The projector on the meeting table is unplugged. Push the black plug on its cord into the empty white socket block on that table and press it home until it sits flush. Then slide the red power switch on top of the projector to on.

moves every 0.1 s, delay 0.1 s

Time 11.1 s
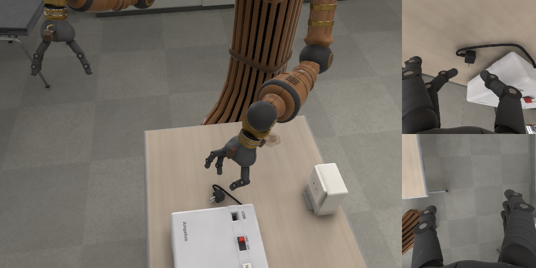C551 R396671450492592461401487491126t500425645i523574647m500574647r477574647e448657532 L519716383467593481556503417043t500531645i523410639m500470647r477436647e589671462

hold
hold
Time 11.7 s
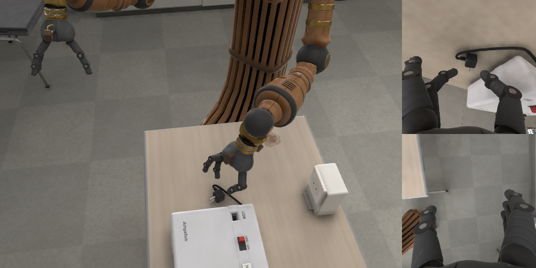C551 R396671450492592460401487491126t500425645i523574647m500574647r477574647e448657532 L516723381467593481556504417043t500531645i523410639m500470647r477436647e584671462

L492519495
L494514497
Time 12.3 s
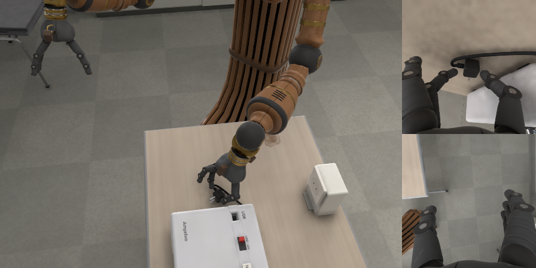C551 R396671450492592461401487491126t500425645i523574647m500574647r477574647e448657532 L513731379467592480557503418043t500531645i523410639m500470647r477436647e580671461

hold
hold
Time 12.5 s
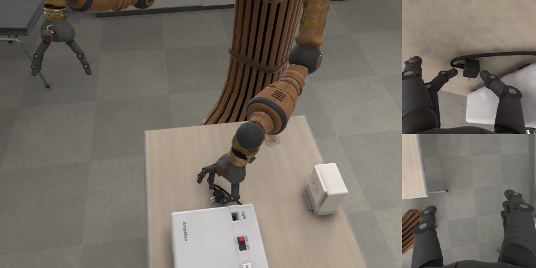C551 R396671450492592461401487491126t500425645i523574647m500574647r477574647e448657532 L513731379467592480557503418043t500531645i523410639m500470647r477436647e580671461

L500499500
hold
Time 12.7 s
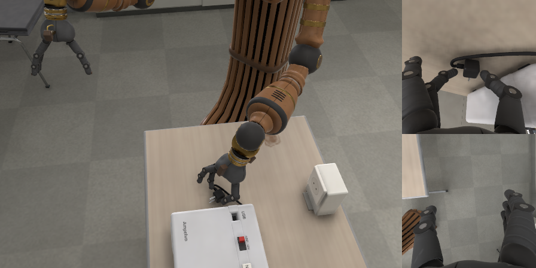C551 R396671450492592461401487491126t500425645i523574647m500574647r477574647e448657532 L513731379467592480557503418043t500531645i523410639m500470647r477436647e580671461

Lt500493500m500506501
Lm500514496
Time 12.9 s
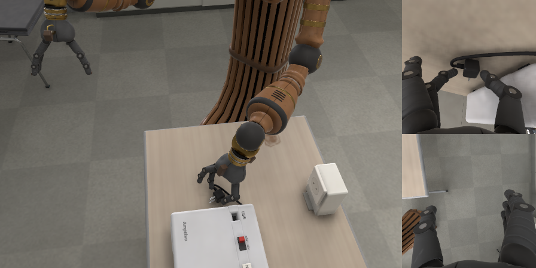C551 R396671450492592461401487491126t500425645i523574647m500574647r477574647e448657532 L513731379467592480557503418042t500531645i523410639m500471647r477436647e580671461

Lm500514496
Lm500513496
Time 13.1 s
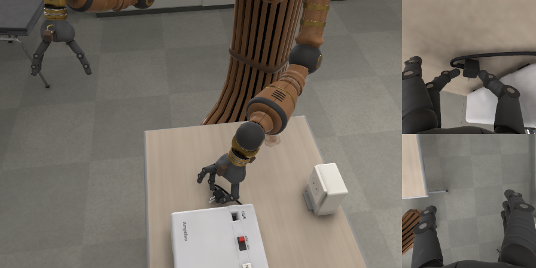C551 R396671450492592461401487491126t500425645i523574647m500574647r477574647e448657532 L513731379467592480557503418030t500526645i523410639m500478645r477436647e580671461

Lm500513495
Lt500496500m500513495
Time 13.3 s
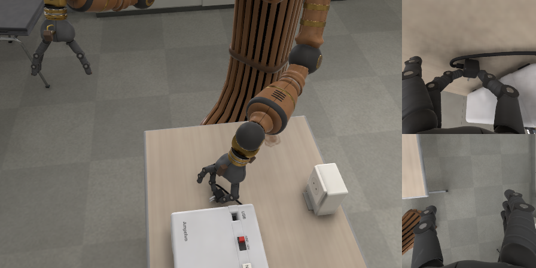C551 R396671450492592461401487491126t500425645i523574647m500574647r477574647e448657532 L513731379467592480557503418027t500526645i523410639m500482644r477436647e580671461

Lt500494500
Lt500491499
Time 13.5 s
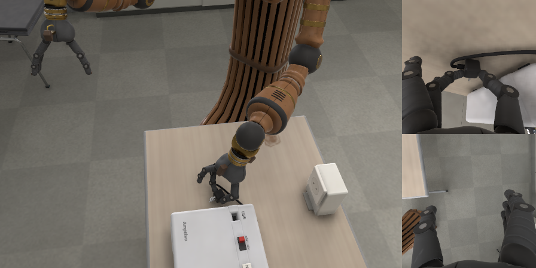C551 R396671450492592460401487491126t500425645i523574647m500574647r477574647e448657532 L513731379467592480557503418026t500528646i523410639m500484643r477436647e580671461

Lt500488498
Lt500486496
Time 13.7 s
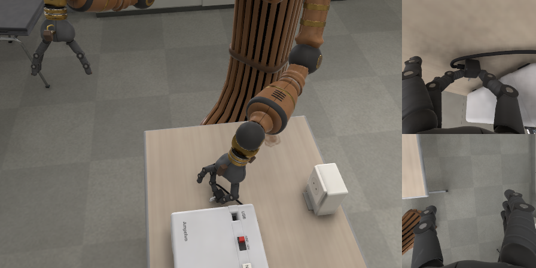C551 R396671450492592460401487491126t500425645i523574647m500574647r477574647e448657532 L513731379467592480557503418025t500527646i523410639m500484643r477436647e580671461

hold
hold
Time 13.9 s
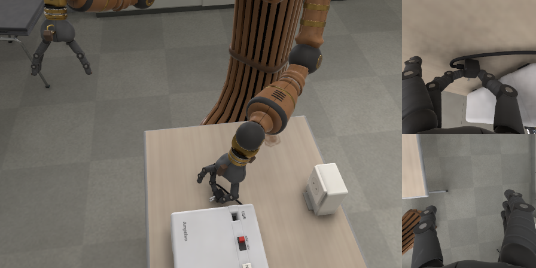C551 R396671450492592461401487491126t500425645i523574647m500574647r477574647e448657532 L513731379467592480557503418025t500525646i523410639m500482644r477436647e580671461

hold
Lt500498499i500488491m500502500r500490498
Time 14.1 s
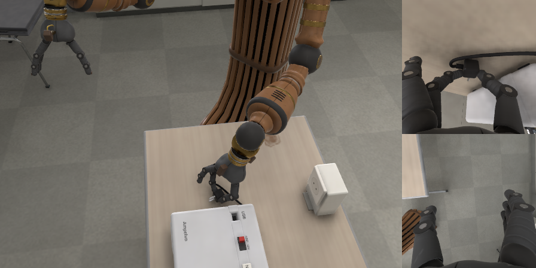C551 R396671450492592461401487491126t500425645i523574647m500574647r477574647e448657532 L513731379467592480557503418025t500525645i523410639m500482644r477436647e580671461

Lt500489496i500490493m500509498r500464485
Lt500480493i500497498m500522492r500471489
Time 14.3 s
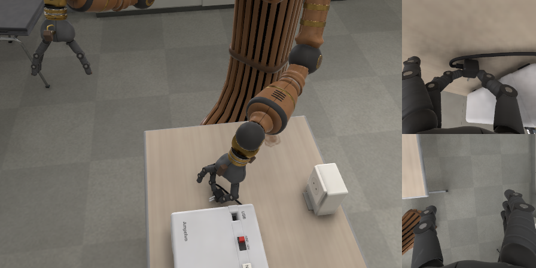C551 R396671450492592461401487491126t500425645i523574647m500574647r477574647e448657532 L513731379467592480557503418026t500525645i523405635m500481644r477431646e580671461

Lt500475490i500504503m500532485r500487495
Li500507505m500532484r500507504
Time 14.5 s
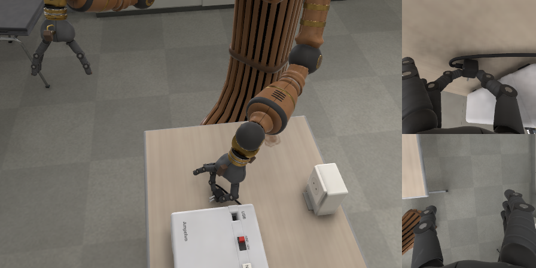C551 R396671450492592461401487491126t500425645i523574647m500574647r477574647e448657532 L513731379467592480557503418024t500522645i523404635m500480645r477407637e580671461

L502495500499498502500i500507505m500533483r500507504
L505490500498494505500i500507504m500533484r500507504
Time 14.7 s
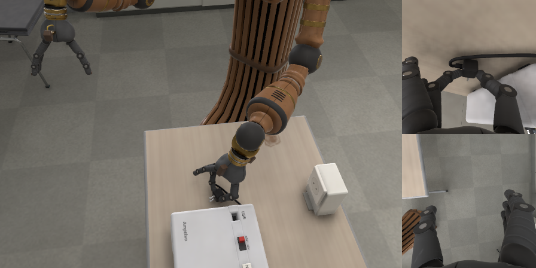C551 R396671450492592461401487491126t500425645i523574647m500574647r477574647e448657532 L513731379467592480557503418024t500522645i523407637m500481645r477412640e580671461

L508487500497491508500i500507504r500506503
L510484501497489511500i500507504r500506503
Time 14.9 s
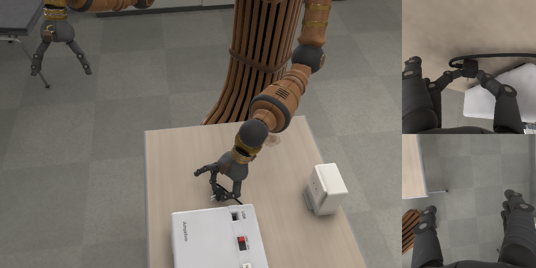C551 R396671450492592461401487491126t500425645i523574647m500574647r477574647e448657532 L515728379463589475563505423023t500522645i523412640m500481645r477416642e585672464

L510484501497487512500i500507504r500506503
L511488501496487512500i500507504m500533483
